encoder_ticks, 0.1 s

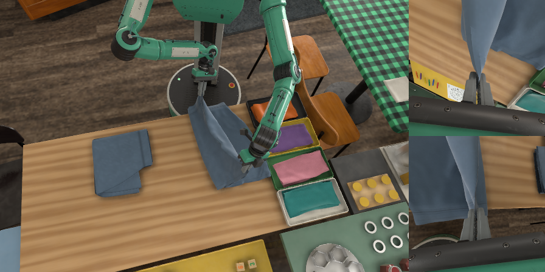R joints 89 7 -118 122 45 -90 -86, 448 16 137, 58 -6 -81, 41 -84 35, 3. L joints 63 21 -41 58 50 -84 47, 829 245 196, 31 -17 -94, -41 86 -29, 4. Torso joints 712. Base. Camera 1195 80 1293, -41 -2 -91, -12 99 3
3063,2124,707,3437,2555,1030,1067,3,2764,2291,1585,2705,2615,1093,2582,4,712,0,0,2048

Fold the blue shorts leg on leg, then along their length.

3051,2080,696,3408,2557,998,1072,1,2724,2323,1611,2739,2636,1121,2569,4,712,0,0,2048
